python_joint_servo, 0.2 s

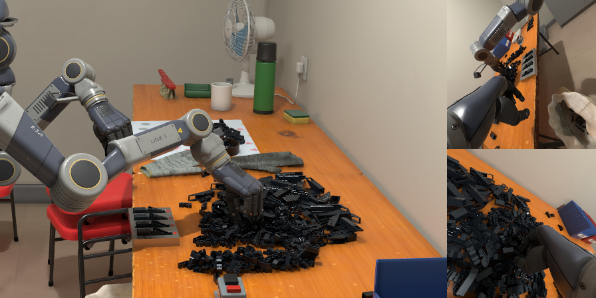R joints 8 55 -52 60 7 -78 60, 665 -107 778, 4 -1 -100, 92 -38 4, 5, tips 15 33 124, 16 62 125, 6 43 74, -10 40 66, -22 39 59. L joints 19 7 -12 130 39 -102 -53, 379 129 844, 26 -1 -96, -46 88 -14, 9, tips 15 -30 125, 15 -64 126, 6 -44 74, -10 -40 66, -21 -39 60. Torso joints 480. Base. Camera 413 -1566 1377, 13 95 -28, 99 -12 4
right.servo_j([0.138, 0.963, -0.908, 1.056, 0.128, -1.363, 1.042])
right.gripper.move(0.005)
right.move_thumb(0.015, 0.033, 0.124)
right.move_index(0.016, 0.062, 0.125)
right.move_middle(0.006, 0.043, 0.074)
right.move_ring(-0.010, 0.040, 0.066)
right.move_little(-0.022, 0.039, 0.059)
left.servo_j([0.340, 0.117, -0.208, 2.272, 0.682, -1.781, -0.920])
left.gripper.move(0.009)
left.move_thumb(0.015, -0.030, 0.125)
left.move_index(0.015, -0.064, 0.126)
left.move_middle(0.006, -0.044, 0.074)
left.move_ring(-0.010, -0.040, 0.066)
left.move_little(-0.021, -0.039, 0.060)
torso.move(0.480)
base.move(0.000, 0.000, 0.000)

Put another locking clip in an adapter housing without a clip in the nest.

right.servo_j([0.138, 0.961, -0.910, 1.055, 0.128, -1.362, 1.042])
right.move_thumb(0.015, 0.034, 0.124)
right.move_index(0.016, 0.061, 0.125)
right.move_little(-0.021, 0.039, 0.060)
left.move_middle(0.006, -0.043, 0.074)
left.move_ring(-0.010, -0.040, 0.065)
